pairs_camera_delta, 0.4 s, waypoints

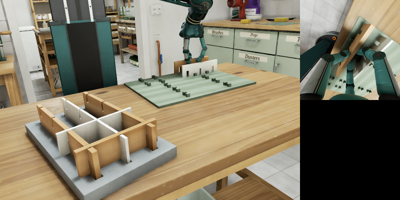R 178 -175 1057, 7 93 36, 44 30 -85, 25, tips 0 -10 153, 23 13 153, -23 13 153. Base. Camera 289, -6 -93 -36

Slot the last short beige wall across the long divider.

position x=-5 y=-45 z=-22 rotation rx=+0.0 ry=+0.9 rz=+0.4 grip=-15 thumb thumb_x=+0 thumb_y=+6 thumb_z=-3 index index_x=-2 index_y=-1 index_z=-1 middle middle_x=+2 middle_y=-1 middle_z=+0 | base forward=+0 left=+0 turn_left=+0.0
